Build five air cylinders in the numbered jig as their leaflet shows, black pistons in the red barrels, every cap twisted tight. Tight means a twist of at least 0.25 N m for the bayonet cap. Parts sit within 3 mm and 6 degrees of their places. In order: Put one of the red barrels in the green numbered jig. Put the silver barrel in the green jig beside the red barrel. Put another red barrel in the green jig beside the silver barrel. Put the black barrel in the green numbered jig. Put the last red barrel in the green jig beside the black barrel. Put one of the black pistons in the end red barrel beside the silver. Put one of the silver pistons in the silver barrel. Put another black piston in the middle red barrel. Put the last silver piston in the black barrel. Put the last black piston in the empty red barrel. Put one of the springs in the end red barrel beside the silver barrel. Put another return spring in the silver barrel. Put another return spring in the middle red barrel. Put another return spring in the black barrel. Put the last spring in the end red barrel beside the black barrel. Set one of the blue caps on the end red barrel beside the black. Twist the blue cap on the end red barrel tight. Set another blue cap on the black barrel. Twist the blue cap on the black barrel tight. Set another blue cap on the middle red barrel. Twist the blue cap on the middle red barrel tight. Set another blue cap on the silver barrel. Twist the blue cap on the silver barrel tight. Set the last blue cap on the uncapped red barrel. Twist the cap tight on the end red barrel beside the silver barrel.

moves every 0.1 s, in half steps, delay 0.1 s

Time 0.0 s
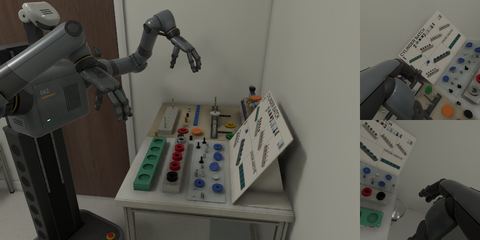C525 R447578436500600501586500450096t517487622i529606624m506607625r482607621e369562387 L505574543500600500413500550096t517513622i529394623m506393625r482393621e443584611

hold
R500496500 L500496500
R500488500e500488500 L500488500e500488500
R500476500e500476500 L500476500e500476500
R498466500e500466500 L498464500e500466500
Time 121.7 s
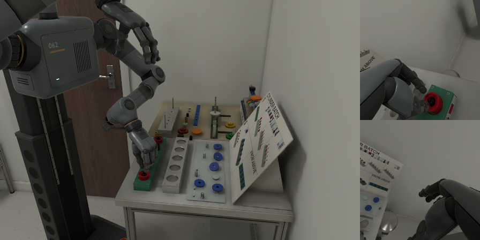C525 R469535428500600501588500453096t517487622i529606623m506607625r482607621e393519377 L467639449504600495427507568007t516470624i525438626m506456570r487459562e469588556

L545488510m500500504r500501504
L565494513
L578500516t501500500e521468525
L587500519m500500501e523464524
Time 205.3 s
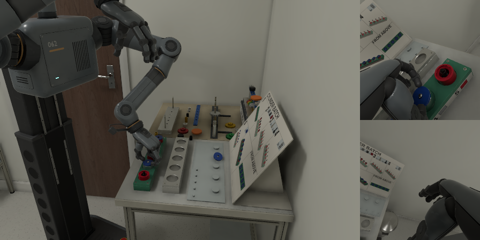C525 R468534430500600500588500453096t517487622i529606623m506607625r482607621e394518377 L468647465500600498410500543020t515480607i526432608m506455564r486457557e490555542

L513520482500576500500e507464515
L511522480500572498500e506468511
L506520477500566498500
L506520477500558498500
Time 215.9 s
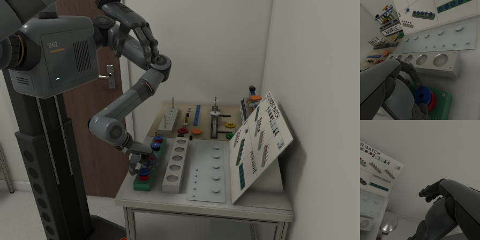C525 R470535429500600501588500453096t517487622i529606623m506607625r482607621e394518377 L465644448499600497424498436020t517479609i526431610m506455564r486457556e479566511

L500512500
hold
hold
hold
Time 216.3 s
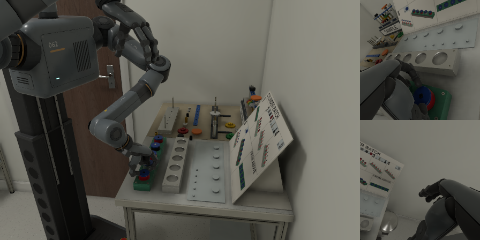C525 R469534429500600500588500453096t517487622i529606623m506607625r482607621e394518377 L465646448500600497423498436020t517479608i526431610m506455564r486457556e478566511

L502508500504508499500
L502512500506518499500
L504514499504536499500
L508516499502556500500e519470507
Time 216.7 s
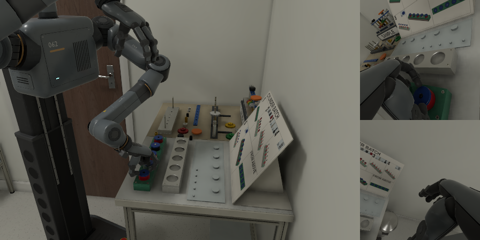C525 R469534429500600500588500453096t517487622i529606623m506607625r482607621e394518377 L465646449500600499417500444020t517479608i526430609m506455564r486457556e478566511

L512518498502572500500e527458514
L514518498500580500500t502479493i498521489e528456520
L515518495500582500500e526456524
L517520493502582500500e524454524
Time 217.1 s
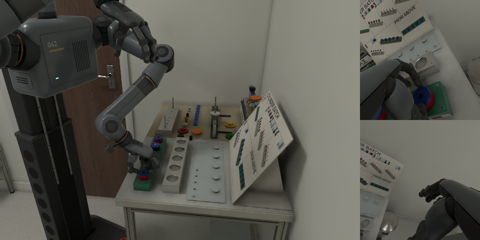C525 R469534430500600500588500453096t517487622i529606623m506607625r482607621e394518377 L466646448501600498400501496020t515479607i526431609m506455564r486457556e483557514

L516520489502580500500e520458523
L516520487502578500500e516462520
L518520487502574500500e514464520
L516520485500570498500e512470520
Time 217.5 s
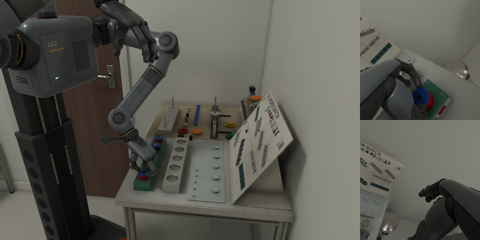C525 R468534430500600500588500453096t517487622i529606623m506607625r482607621e394518377 L466647448500600499411500547020t515480607i526432609m506455564r486457556e488546519

L516520485500564498500e507482515
L513520484500558498500e504488511
L513520482498548498500e504492511
L513520482498540498500e501504508
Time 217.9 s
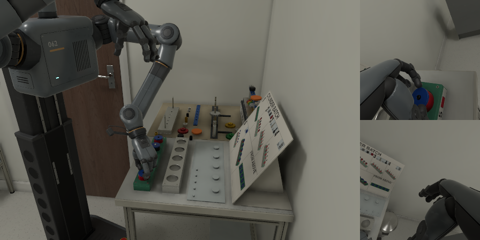C525 R469534431500600500589500453096t517487622i529606623m506607625r482607621e394518377 L466647447500600499446500584020t516481607i526433608m506455564r486457556e490539523

L513520482500524498500i499518491e501508506
hold
hold
L511520482498502500500
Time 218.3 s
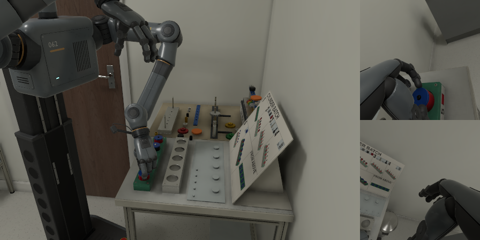C525 R469534431500600500588500453096t517487622i529606623m506607625r482607621e394519377 L466647448500600500458500591021t517481607i526433608m506455564r486457556e491537524

hold
hold
L511510482t502482496i499514494
L511500482t501494499i500505498
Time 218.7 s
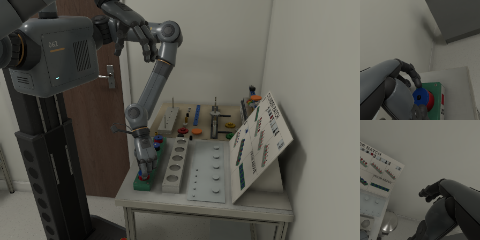C525 R469534431500600500588500453096t517487622i529606623m506607625r482607621e394519377 L466647447499600500458500591021t517481608i526433609m506455564r486457556e491537524

L511496482t500501500i500499500
L511494482t500501499i500498499
L510496486t500502499i501496500
R504502497 L509496492t500501499i500496500
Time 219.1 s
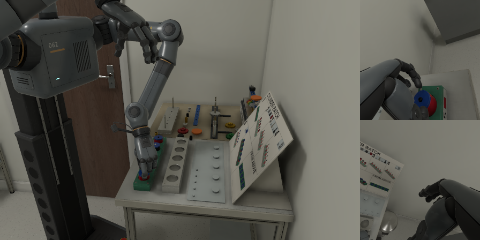C525 R469534429500600500588500453096t517487622i529606623m506607625r482607621e394519377 L466645446499600500459500591024t517485608i526433608m506455564r486457556e491535525

L505490495t500504503i501492500m500500502r500501502
L504478497t500504504i501491500m500500506r500501505
L502464500t500504504r500501506e500464502
R498500502 L500454500t501500500m500500506r500501505e498454498
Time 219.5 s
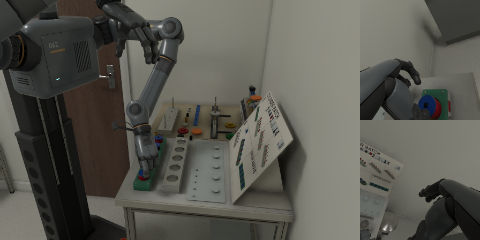C525 R470535429500600501588501453096t517487622i529606623m506607625r482607621e394518377 L467642445499600499459501591032t517488611i527424608m506456567r487458559e492533525

L501444492t500497497m500500505r500501505
L503438481t500496496i500500501m500501505r500501504
L507446472r500501503
L509458468
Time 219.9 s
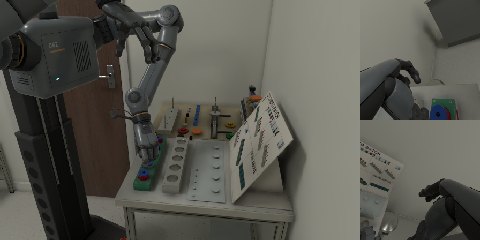C525 R470534429500600501588500453096t517487622i529606623m506607625r482607621e394518377 L468629442500600499459501591030t517486609i527422609m506456574r487459565e491522525

R500500498 L507470470r500500501
R498500498 L504480477
L500490488e494486487
hold
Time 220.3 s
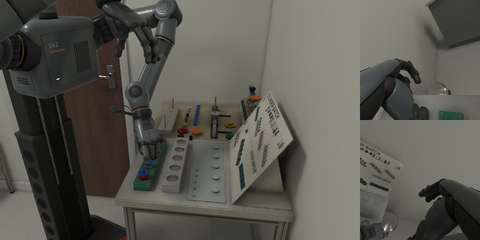C525 R470535429500600501588500453096t517487622i529606623m506607625r482607621e394518377 L469623437499600499459501591029t517485608i527422609m506457575r487460567e489516522

hold
hold
hold
hold
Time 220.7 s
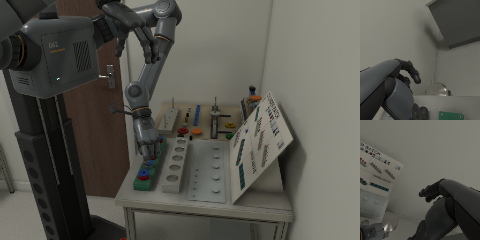C525 R469535429500600501588500453096t517487622i529606623m506607625r482607621e394518377 L469623437499600499459501591029t517485608i527422609m506457575r487460567e488515521

hold
L500500500
R500500500
hold
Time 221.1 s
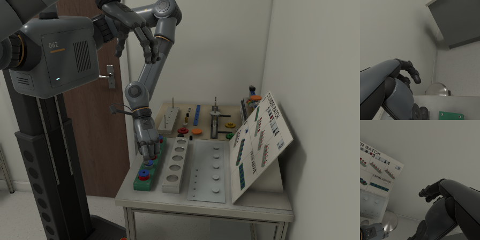C525 R469535429500600501588500453096t517487622i529606623m506607625r482607621e394518377 L469623437499600499459501591029t517485608i527422609m506457575r487460567e488515521

done
